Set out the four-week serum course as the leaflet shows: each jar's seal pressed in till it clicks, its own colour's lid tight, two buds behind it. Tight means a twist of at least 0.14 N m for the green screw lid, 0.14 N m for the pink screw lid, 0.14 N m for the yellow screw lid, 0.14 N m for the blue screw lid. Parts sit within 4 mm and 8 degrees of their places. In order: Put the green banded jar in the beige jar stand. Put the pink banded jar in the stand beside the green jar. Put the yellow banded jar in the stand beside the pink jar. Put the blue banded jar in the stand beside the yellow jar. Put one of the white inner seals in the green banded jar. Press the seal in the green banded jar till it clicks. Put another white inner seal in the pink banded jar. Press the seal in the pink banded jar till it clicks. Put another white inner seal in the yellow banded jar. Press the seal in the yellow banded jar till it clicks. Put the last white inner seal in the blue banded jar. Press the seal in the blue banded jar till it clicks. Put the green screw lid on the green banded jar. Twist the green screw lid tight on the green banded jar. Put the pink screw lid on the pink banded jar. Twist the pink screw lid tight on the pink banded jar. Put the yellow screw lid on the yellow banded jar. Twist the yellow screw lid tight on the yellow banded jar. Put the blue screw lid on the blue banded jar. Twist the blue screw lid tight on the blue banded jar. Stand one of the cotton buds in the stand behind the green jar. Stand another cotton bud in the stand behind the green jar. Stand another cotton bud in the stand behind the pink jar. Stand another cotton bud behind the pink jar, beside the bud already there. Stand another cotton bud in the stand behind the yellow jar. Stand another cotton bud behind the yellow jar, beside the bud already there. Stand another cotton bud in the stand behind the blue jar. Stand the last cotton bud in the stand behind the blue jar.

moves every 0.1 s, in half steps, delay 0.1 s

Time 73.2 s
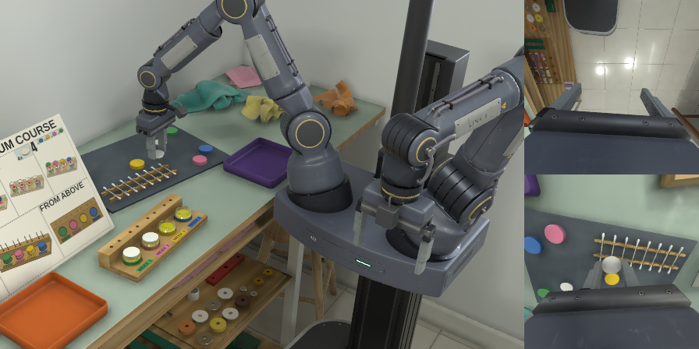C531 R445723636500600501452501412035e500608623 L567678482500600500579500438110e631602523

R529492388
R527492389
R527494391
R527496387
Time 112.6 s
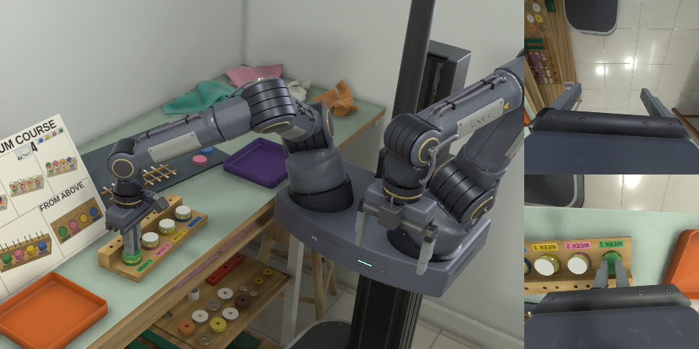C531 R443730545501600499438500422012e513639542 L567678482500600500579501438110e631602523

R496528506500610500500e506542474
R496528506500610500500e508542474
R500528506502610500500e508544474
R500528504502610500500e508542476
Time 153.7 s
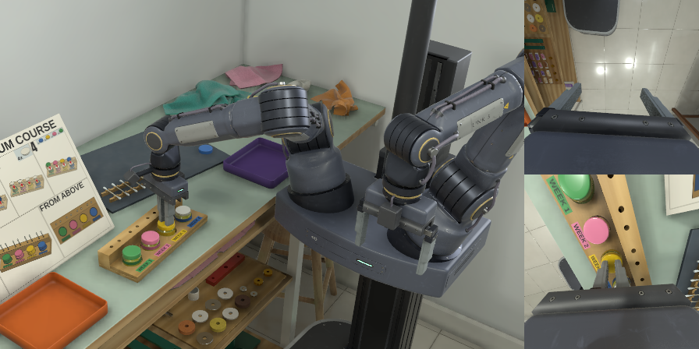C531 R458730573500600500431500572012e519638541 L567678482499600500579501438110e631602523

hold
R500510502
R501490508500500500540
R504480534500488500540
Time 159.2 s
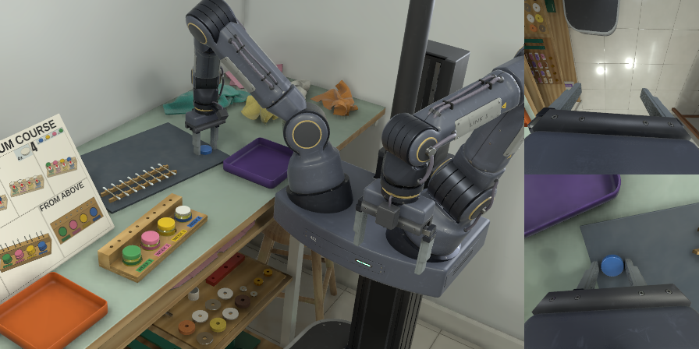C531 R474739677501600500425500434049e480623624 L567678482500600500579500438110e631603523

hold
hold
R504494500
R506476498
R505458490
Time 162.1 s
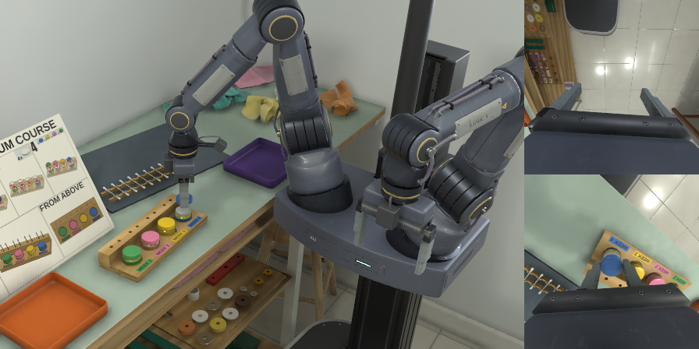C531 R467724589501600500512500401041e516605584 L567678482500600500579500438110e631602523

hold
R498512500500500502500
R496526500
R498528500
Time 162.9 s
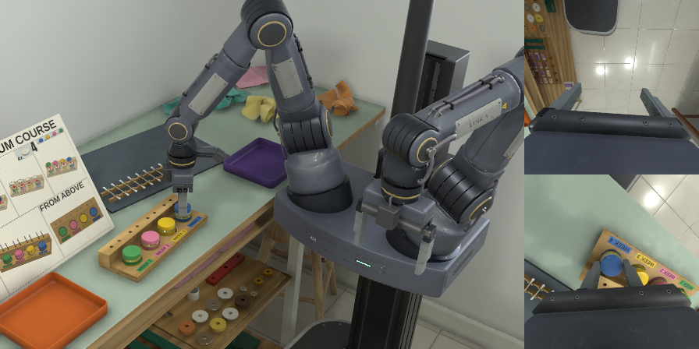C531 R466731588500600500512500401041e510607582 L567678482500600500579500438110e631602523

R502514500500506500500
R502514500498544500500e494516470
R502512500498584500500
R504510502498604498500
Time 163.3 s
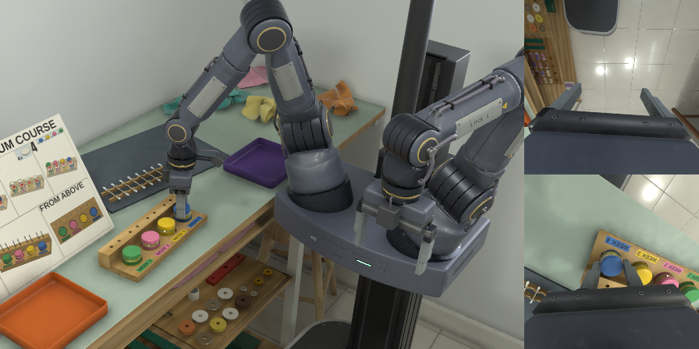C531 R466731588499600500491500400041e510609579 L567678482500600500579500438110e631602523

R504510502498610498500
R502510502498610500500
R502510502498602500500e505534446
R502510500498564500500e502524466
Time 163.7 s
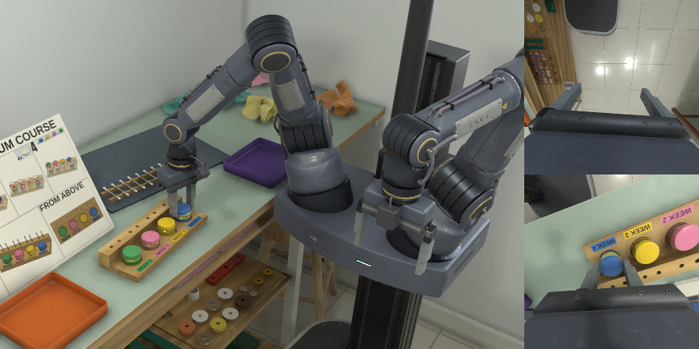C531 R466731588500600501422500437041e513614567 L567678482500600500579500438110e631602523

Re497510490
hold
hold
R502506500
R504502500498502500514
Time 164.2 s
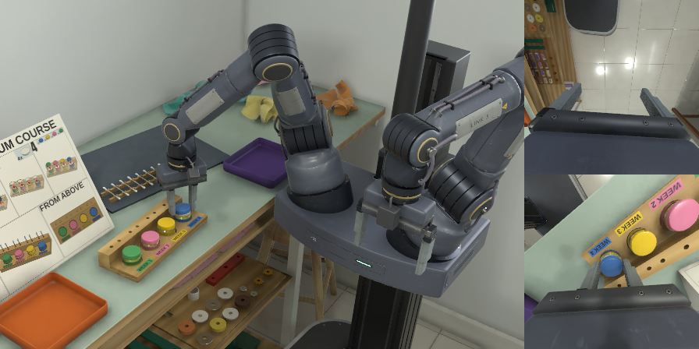C531 R466731588500600501412500452041e514617563 L567678482500600500579500438110e631603523

R504500500498502500506
hold
hold
hold
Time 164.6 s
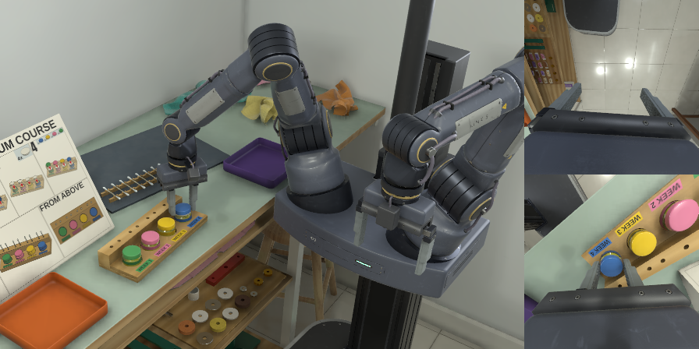C531 R466731588500600500412500453047e514617563 L567678482500600500579500438110e631603523

hold
R500496502
R498482502
R496468502500492500500
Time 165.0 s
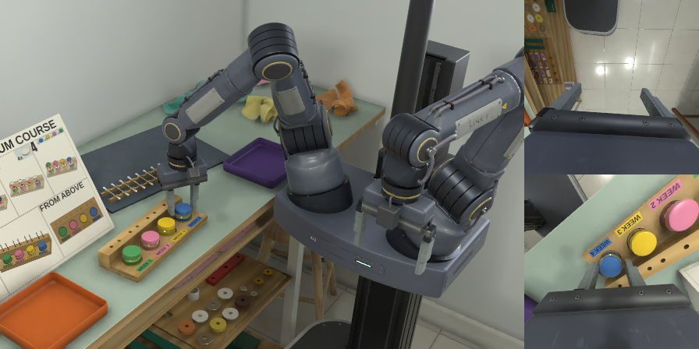C531 R466731588500600500412500453047e514616563 L567678482500600500579500438110e631603523

R496476502500456500500
R498492502500420500465
R500500502500404500500e489472551
R502500502500400500500
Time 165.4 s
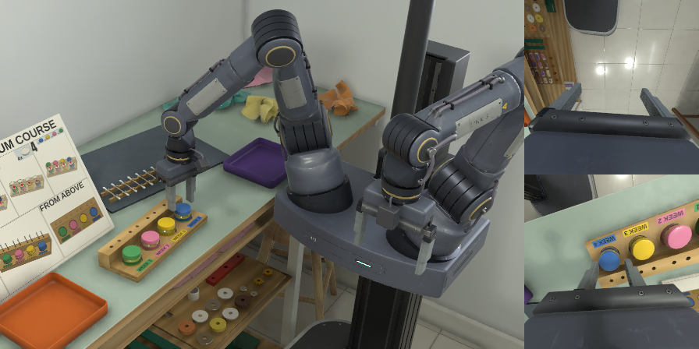C531 R465727588500600500438500422047e516612569 L567678482500600500579500438110e631603523

R502498500500398500500
R502498500500398500500
R502498502500400502500e489484549
R502498502500400502500
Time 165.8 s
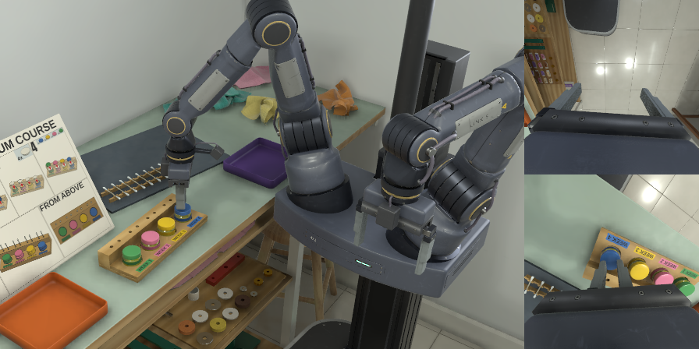C531 R465727589500600500519500402012e513606584 L567678482500600500579500438110e631602523

R502500500500398500500
R500500500502398500500
R500498502502398500500
R502498500500398500500
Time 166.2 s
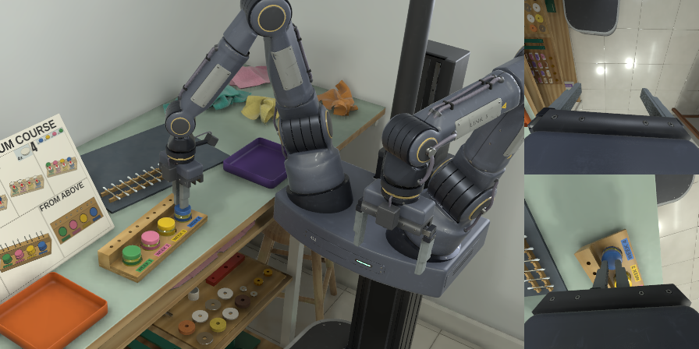C531 R465727588500600500582501442012e510604595 L567678482500600500579500438110e631602523

R502498500500398500500e488498537
R500500500500400500500
R500500500500400500500
R500500502500406500500
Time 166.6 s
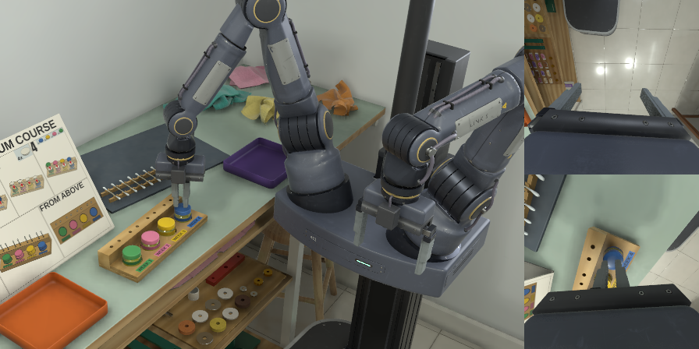C531 R465727588500600500600500506012e507604601 L567678482500600500579500438110e631602523

R502504502500440500500
R502508500
R502510500
R502508502
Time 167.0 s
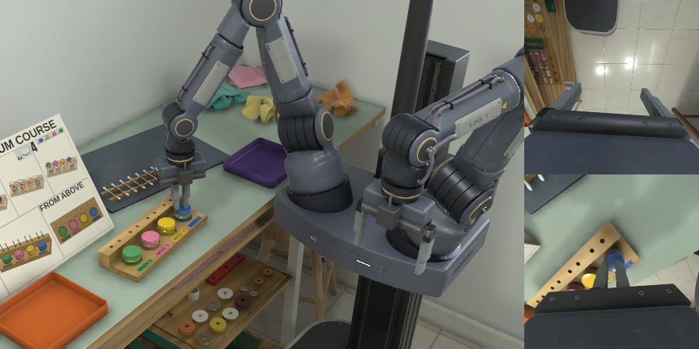C531 R464728588500600500591500541012e505604605 L567678482500600500579500438110e631602523

R502508504
R502512504500508502500
R502512502500546500500e500504472
R502512502500588500500e505506456
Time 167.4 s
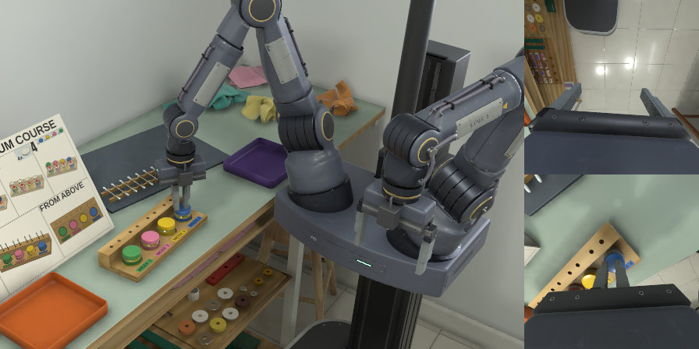C531 R464729588499600500594501535012e505605604 L567678482500600500579500438110e631602523

R502512502500608500500e507506452
R504512500500612500500e505506450
R504512498498614500500e505508448
R504510498498614500500e508510444
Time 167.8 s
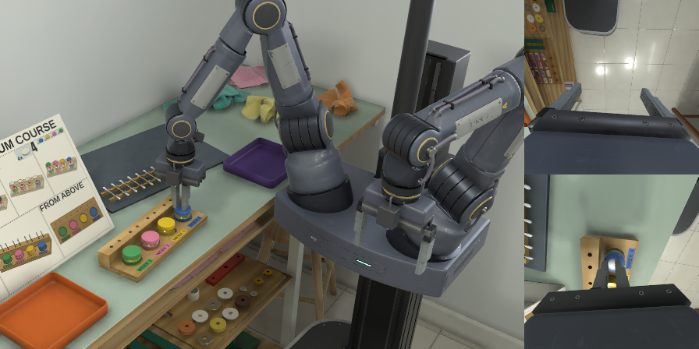C531 R465729589499600501591501459012e507605596 L567678482500600500579500438110e631602523

R502510498498614500500e508514442
R500512498498614500500
R500512496498614500500
R498512496498612500500
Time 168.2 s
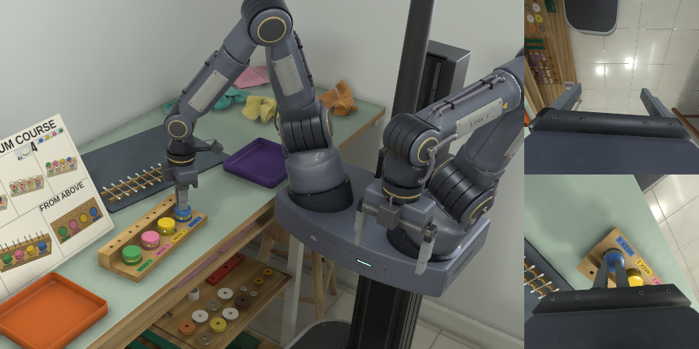C531 R465729589500600501530501405012e510607585 L567678482500600500579500438110e631602523

R496512494498614502500e508528434
R494512494498612502500e508532432
R494510494498612502500
R492510494498612502500
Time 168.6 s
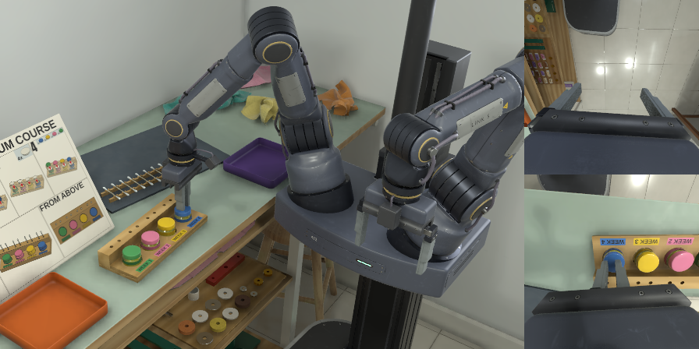C531 R466729589501600500441501419013e514613568 L567678482500600500579500438110e631603523

R492510494498614504500
R492510494500614504500
R492510496500614504500e506548438
R492510496498614504500e504550444
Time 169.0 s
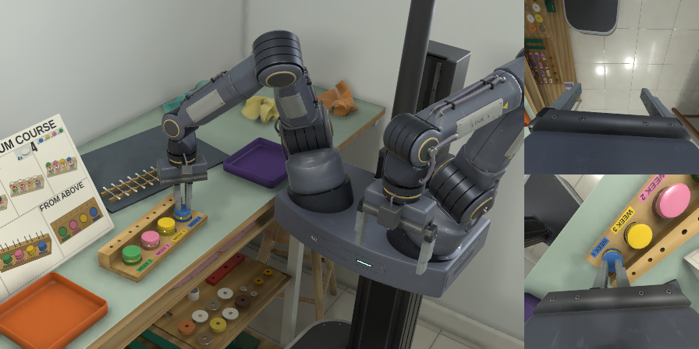C531 R467729588501600501402501479013e516619559 L567678482500600500579500438110e631603523

R492510496498616504500e503548452
R492508497498604504500e503542460
R492498497498566504500
R494490498498526502500
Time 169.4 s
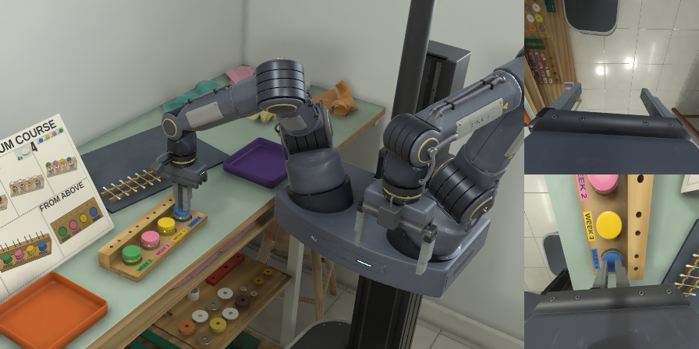C531 R466729588500600500417500556012e518629548 L567678482500600500579500438110e631602523

R500488502
hold
hold
hold
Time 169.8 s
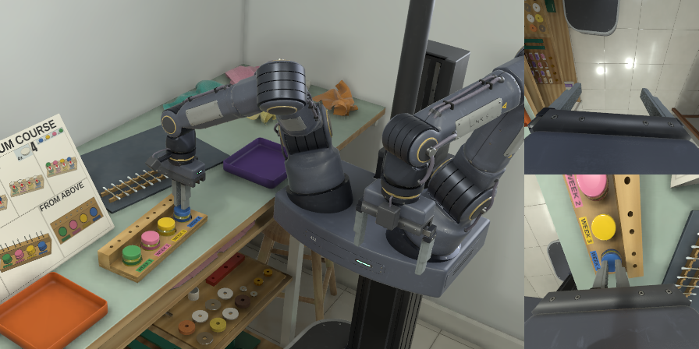C531 R466728588500600499418500557012e519628548 L567678482500600500579500438110e631602523

R500500500500454500500
R500500500500408500500
R500498502500390502500
R502498502500390502500e497460546
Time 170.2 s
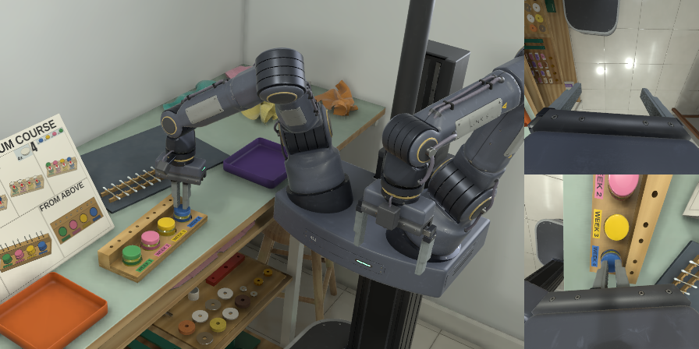C531 R465728588500600499400500507012e518621555 L567678482500600500579500438110e631602523

R502498502502390500500
R500500502502390500500
R500500502500388500500
R500500502500388500500
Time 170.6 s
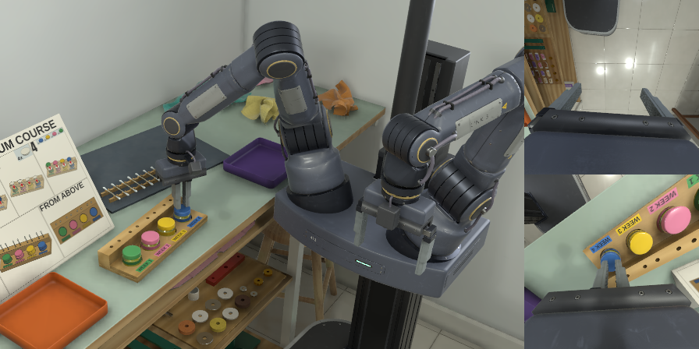C531 R466728588500600500421500438012e517615563 L567678482500600500579500438110e631602523

R500500500500388500500e486472557
R500500500500390500500
R502500502500390500500
R502498502500390500500
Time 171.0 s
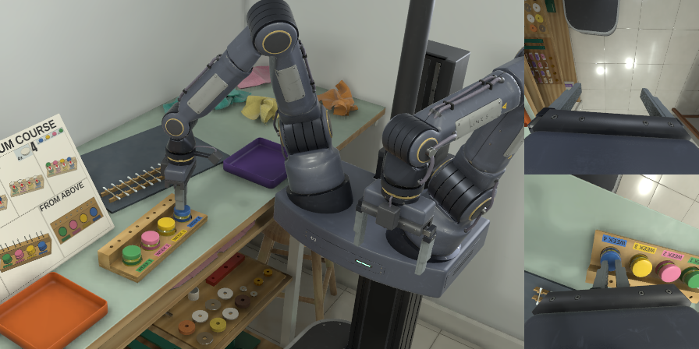C531 R465728588500600500493500400012e514609577 L567678482500600500579500438110e631603523

R502498502500390500500
R502498500500392502500e487490547
R502498502500390502500
R502500502502388500500
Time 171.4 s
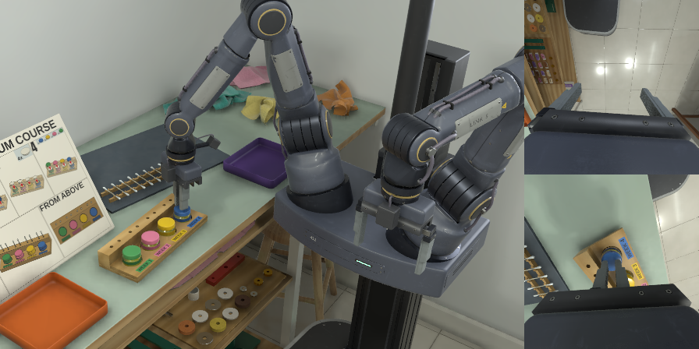C531 R465728588500600500570500428012e510605590 L567678482500600500579500438110e631602523

R500500502502392500500
R500500500500390500500
R500498502500390500500
R500500502500398500500e490502525
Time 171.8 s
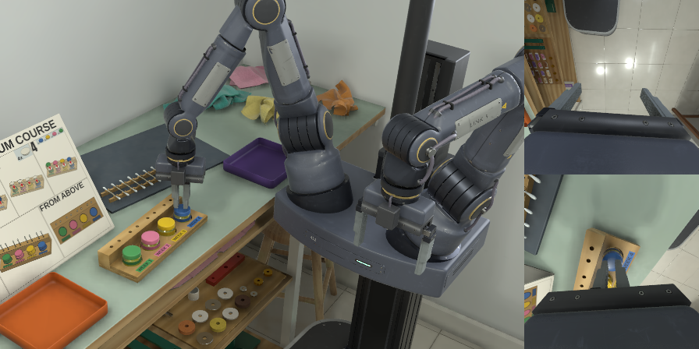C531 R465728588500600500600500503012e507604600 L567678482500600500579500438110e631602523

R502504502500436500500
R504508502
R504510502500498500500
R502512502
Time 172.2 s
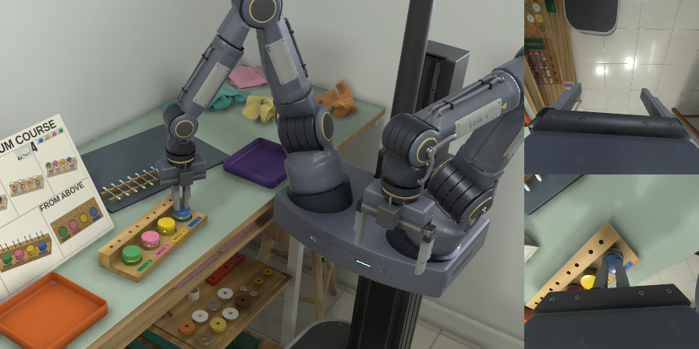C531 R465729588500600500591500541012e505605603 L567678482500600500579500438110e631603523

R502520502
R504530502500508500500
R504532502500546500500
R504532502500588500500
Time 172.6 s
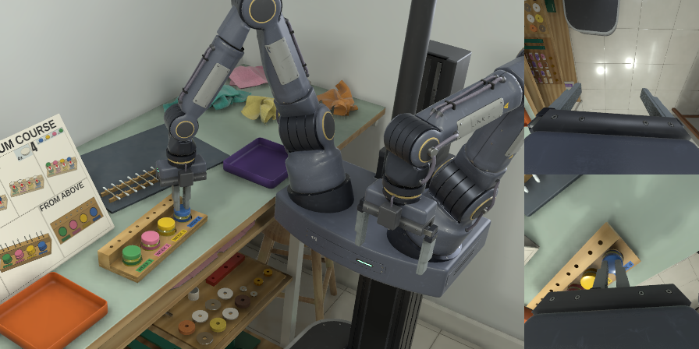C531 R465729588499600500593501535012e504605603 L567678482499600500579501438110e631602523

R504532500500610498500
R504532500500614498500e494518433
R504532498500614498500e494518430
R502532498500614498500e494520432
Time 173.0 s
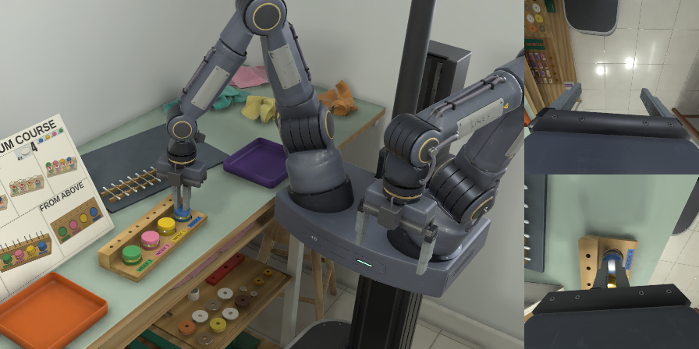C531 R465730589499600500591501458012e507605595 L567678482500600500579501438110e631602523

R502532498500612500500e494524435
R502532498500616500500e494526433
R500532498498612500500e492528433
R500532498498614500500
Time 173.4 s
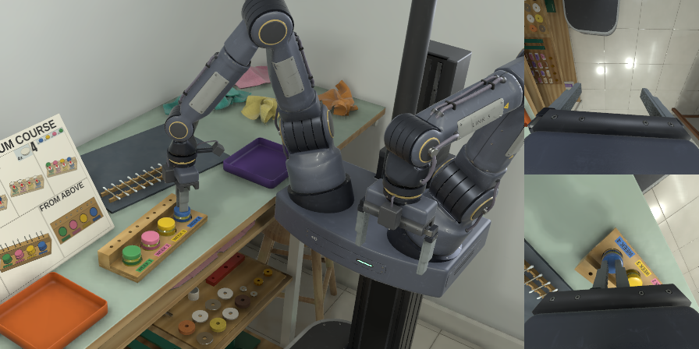C531 R466730589500600500531501405012e510607583 L567678482499600500579501438110e631602523

R498532498498614500500
R498532498500614500500
R498532498500614500500e494544432
R496530498498616500500e494548432
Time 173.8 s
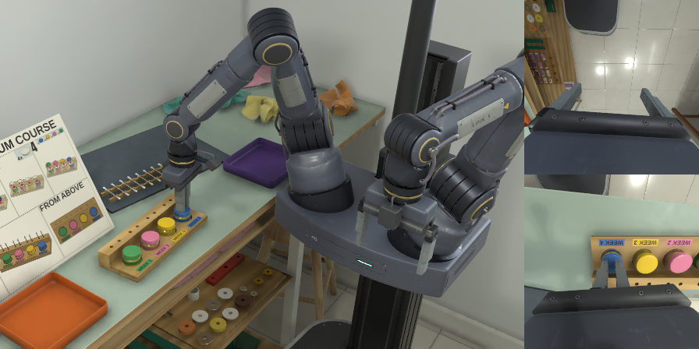C531 R466730588500600500450500414012e513612571 L567678482499600500579501438110e631602523

R496530500498612500500
R496530500500610500500
R496532500500612500500
R496532500500612500500e493554445
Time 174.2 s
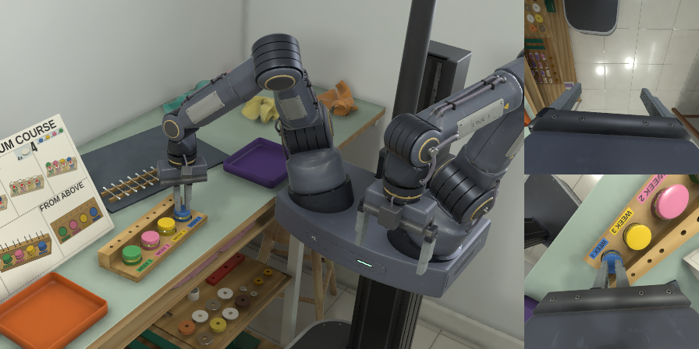C531 R466730588500600499401500489012e516622556 L567678482499600500579501438110e631602523

R496532502500614500500e495558446
R498530502500608500500e495554454
R498530502500570502500e492536471
hold
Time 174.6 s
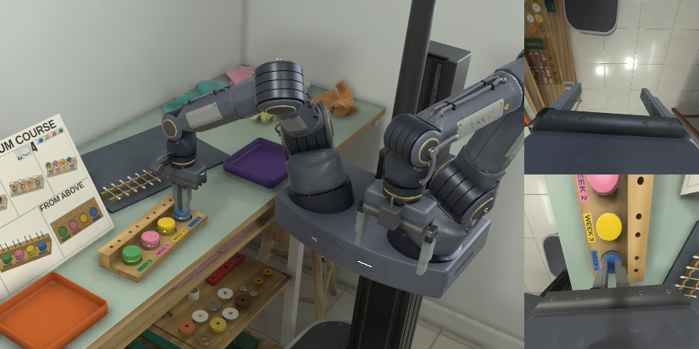C531 R466730588500600499415500553012e517629548 L567678482500600500579501438110e631603523

hold
R498530504502504500500
hold
hold
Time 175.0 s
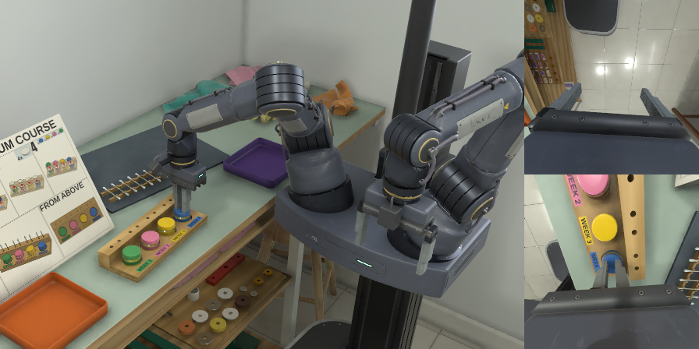C531 R466730588499600500417500556012e517630547 L567678482500600500579501438110e631602523

R496508504
R492488505500500500505
R479478513494490500500
R469476518488478499500
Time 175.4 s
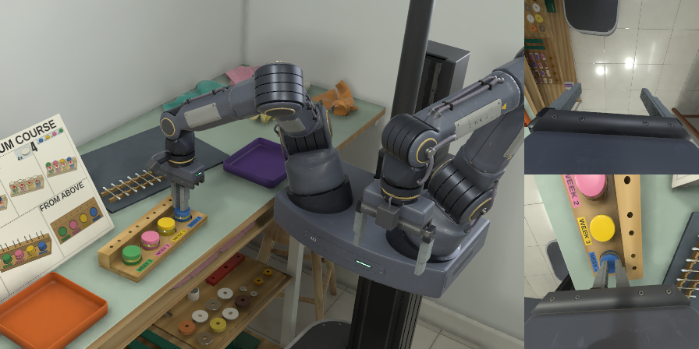C531 R464728588500600499417501555012e517629548 L566678482500600500579500438110e631603523

R461486522484472499500
R456494523484470499500
R454498525484468499500
R454498525482466499500
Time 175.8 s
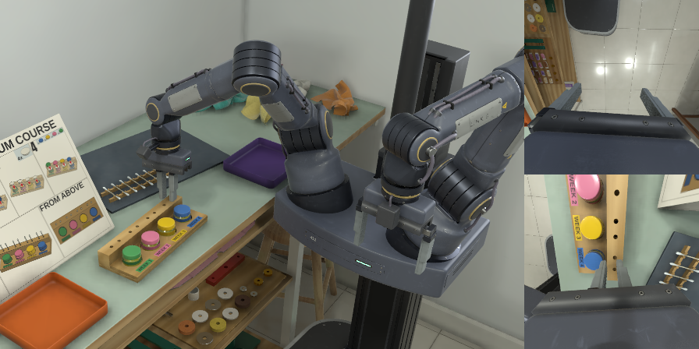C531 R456726593503599488407507536017e506624558 L567678482500600500579500438110e631602523

R456498525482468499500e436502554
R456498527482468499500
R458498525484468499500
R458498523484468499500
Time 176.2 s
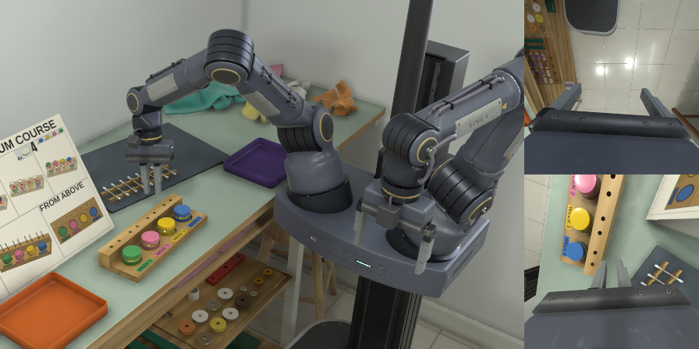C531 R446725598508597476401511511017e492623571 L567678482500600500579500438110e631603523

R458498523484468499500
R456498525482466499500
R458496525482466499500
R458496525482468499500
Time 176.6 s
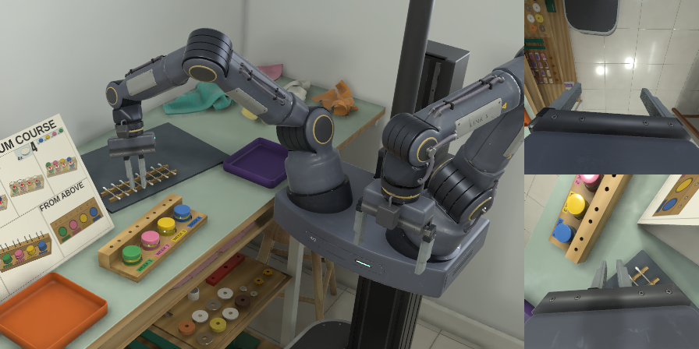C531 R435725604518593467403512481017e478629585 L567678482500600500579500438110e631603523

R458496525484468499500
R458496523484468499500
R458496523482468499500e453552539
R458496525482468499500
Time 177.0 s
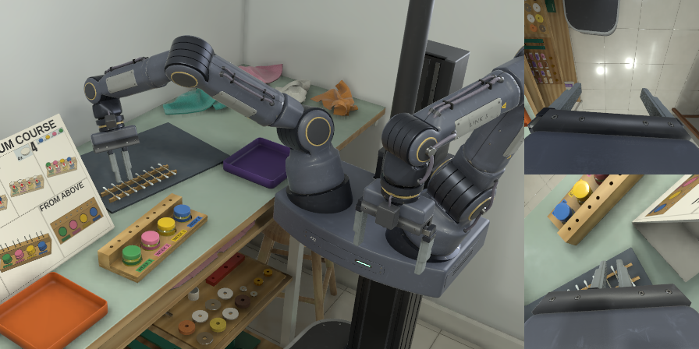C531 R427724609527588461409509459017e471635592 L567678482500600500579500438110e631603523

R458498523484468499500
R458498523484468499500
R462502524482468499500
R469508522484470499500
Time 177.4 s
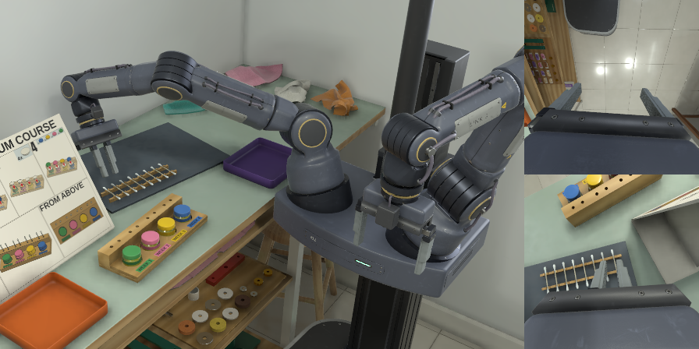C531 R417724614538583459422504437017e461648602 L567678482500600500579500438110e631602523

R477524519490480499500
R485534511494492502500
R494530504498498502500
R500516498
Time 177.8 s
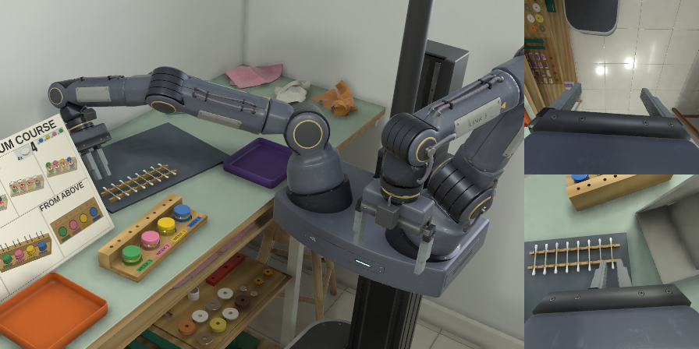C531 R413729618543580458431500428017e456662611 L566678482500600500579500438110e631603523

R502506498
hold
hold
hold
hold
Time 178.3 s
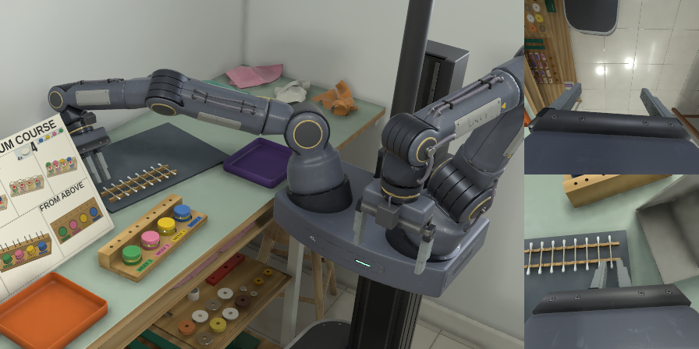C531 R412731617543580458431500428017e456663612 L567678482500600500579500438110e631602523

hold
R504496500
hold
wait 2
R502510500
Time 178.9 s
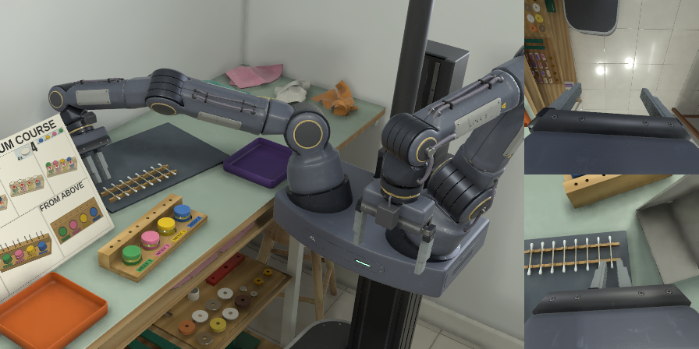C531 R413731617543580458431500428017e456663611 L567678482500600500579500438110e631602523

R502522500
R502524500
R502520500
R502512500
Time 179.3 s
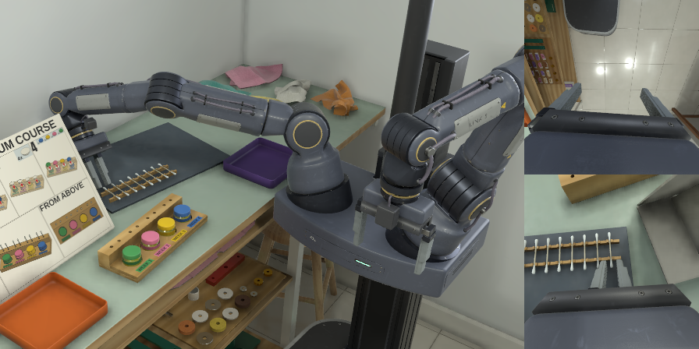C531 R412736617543580458431500428017e456666612 L566678482500600500579500438110e631602523

R502506500
R504502500
hold
hold
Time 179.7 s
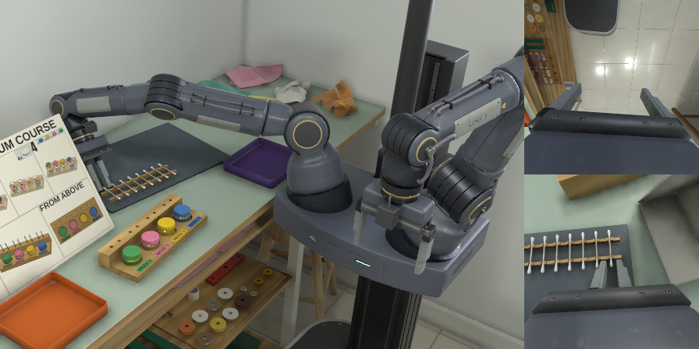C531 R413737617543580458431500428017e456666612 L567678482500600500579500438110e631602523

hold
R502498502500500500483
hold
R504500500
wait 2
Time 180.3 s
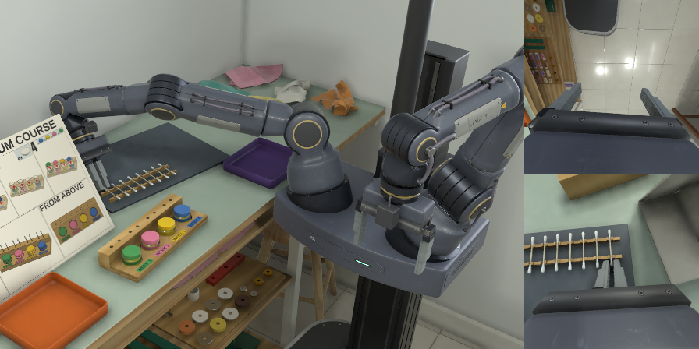C531 R413737618543580458431500428005e455666612 L567678482500600500579500438110e631602523

R502498500
R502486500
R502464498
R506438494
